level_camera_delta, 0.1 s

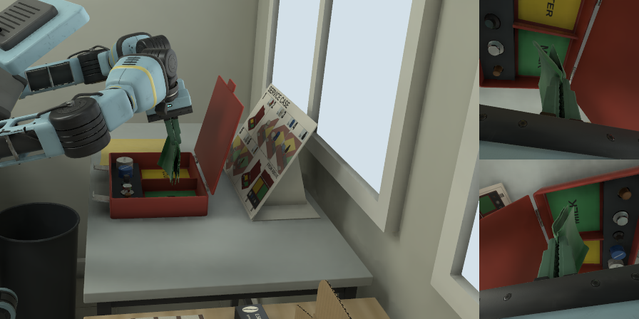R -128 494 1413, 20 96 20, -95 24 -20, 3. L -146 493 1500, 27 96 -10, 95 -24 20, 3. Base. Camera 1533, 3 36 93, 100 -7 0

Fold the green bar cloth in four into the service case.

R500500498500500500497 L500500500501500500498 B500500500
